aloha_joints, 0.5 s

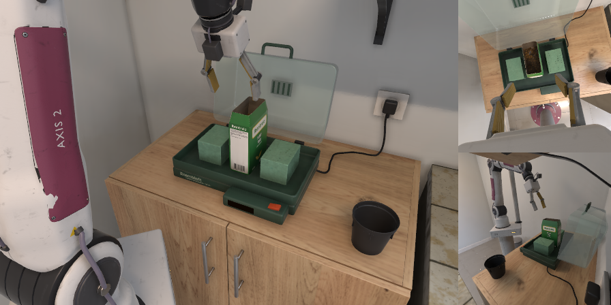R joints -46 5 106 -1 47 1, 372 366 304, 27 27 -93, 71 -70 0, 98. Camera 154 -317 612, 23 79 -56, 96 -30 -2
[-0.809, 0.094, 1.842, -0.010, 0.816, 0.021, 0.68]

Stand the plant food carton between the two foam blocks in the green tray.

[-0.809, 0.085, 1.845, -0.009, 0.829, 0.020, 0.68]
